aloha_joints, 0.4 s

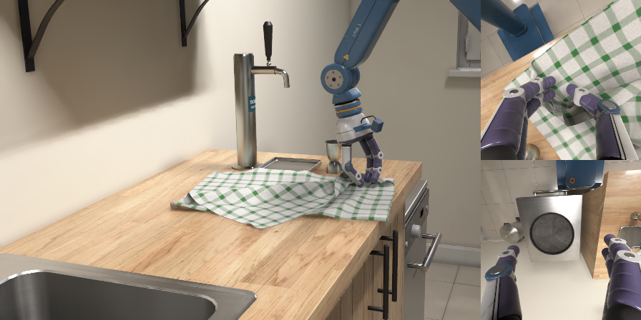R joints 164 1 83 -1 -80 -90, 534 -233 1226, 0 0 -100, 0 100 0, 126, tips 0 -75 146, 12 74 147, -12 74 147. L joints 145 12 115 -16 -43 -112, 427 269 938, -24 -1 -97, 47 87 -13, 16, tips 0 17 145, 12 -16 147, -12 -16 146. Torso joints 729. Camera 76 1709 1340, 40 -88 -23, -91 -41 -4
[2.536, 0.217, 2.014, -0.279, -0.757, -1.957, 0.13, 0.000, 0.017, 0.145, 0.012, -0.016, 0.147, -0.012, -0.016, 0.146, 2.863, 0.022, 1.455, -0.021, -1.391, -1.576, 1.00, 0.000, -0.075, 0.146, 0.012, 0.074, 0.147, -0.012, 0.074, 0.147, 0.729]

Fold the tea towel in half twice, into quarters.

[2.507, 0.208, 2.010, -0.274, -0.729, -1.958, 0.13, 0.000, 0.017, 0.145, 0.012, -0.016, 0.146, -0.012, -0.016, 0.146, 2.860, 0.022, 1.451, -0.021, -1.393, -1.576, 1.00, 0.000, -0.075, 0.146, 0.012, 0.074, 0.147, -0.012, 0.074, 0.147, 0.729]
